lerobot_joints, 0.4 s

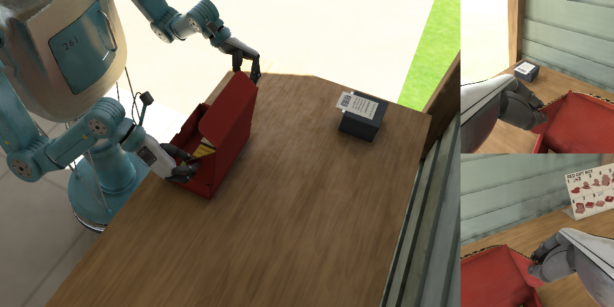R joints 26 15 -14 118 9 -82 85, 566 -176 978, 45 60 -66, 70 -69 -15, 0, tips 16 40 124, 23 52 125, 5 53 124. L joints 30 12 -21 114 6 -81 88, 575 121 975, 42 -63 -66, -74 -65 15, 0, tips 16 -37 124, 22 -50 126, 4 -50 124. Torso joints 312. Base. Camera 854 -567 1689, -26 52 -81, 90 43 0
{"right_j1.pos": 26.5, "right_j2.pos": 15.4, "right_j3.pos": -13.6, "right_j4.pos": 118.4, "right_j5.pos": 8.7, "right_j6.pos": -82.1, "right_j7.pos": 85.4, "right_grip.pos": 0, "right_thumb_x.pos": 15.9, "right_thumb_y.pos": 40.0, "right_thumb_z.pos": 123.7, "right_index_x.pos": 22.8, "right_index_y.pos": 52.5, "right_index_z.pos": 124.8, "right_middle_x.pos": 4.7, "right_middle_y.pos": 52.6, "right_middle_z.pos": 124.2, "left_j1.pos": 30.4, "left_j2.pos": 11.9, "left_j3.pos": -20.9, "left_j4.pos": 114.1, "left_j5.pos": 5.8, "left_j6.pos": -80.9, "left_j7.pos": 87.8, "left_grip.pos": 0, "left_thumb_x.pos": 15.8, "left_thumb_y.pos": -37.5, "left_thumb_z.pos": 124.2, "left_index_x.pos": 22.4, "left_index_y.pos": -50.0, "left_index_z.pos": 125.6, "left_middle_x.pos": 4.1, "left_middle_y.pos": -50.2, "left_middle_z.pos": 123.8, "t1.pos": 312.3, "forward.pos": 0.0, "left.pos": 0.0, "turn_left.pos": 0.0}

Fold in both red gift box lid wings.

{"right_j1.pos": 26.1, "right_j2.pos": 13.7, "right_j3.pos": -14.5, "right_j4.pos": 119.3, "right_j5.pos": 5.8, "right_j6.pos": -83.3, "right_j7.pos": 87.7, "right_grip.pos": 0, "right_thumb_x.pos": 19.2, "right_thumb_y.pos": 60.1, "right_thumb_z.pos": 115.1, "right_index_x.pos": 19.7, "right_index_y.pos": 39.6, "right_index_z.pos": 119.2, "right_middle_x.pos": 4.7, "right_middle_y.pos": 46.6, "right_middle_z.pos": 121.2, "left_j1.pos": 30.7, "left_j2.pos": 12.1, "left_j3.pos": -23.2, "left_j4.pos": 114.9, "left_j5.pos": 4.1, "left_j6.pos": -82.2, "left_j7.pos": 92.3, "left_grip.pos": 0, "left_thumb_x.pos": 17.6, "left_thumb_y.pos": -60.9, "left_thumb_z.pos": 114.4, "left_index_x.pos": 18.6, "left_index_y.pos": -32.2, "left_index_z.pos": 117.3, "left_middle_x.pos": 4.2, "left_middle_y.pos": -47.3, "left_middle_z.pos": 122.7, "t1.pos": 312.2, "forward.pos": 0.1, "left.pos": 0.1, "turn_left.pos": 0.0}
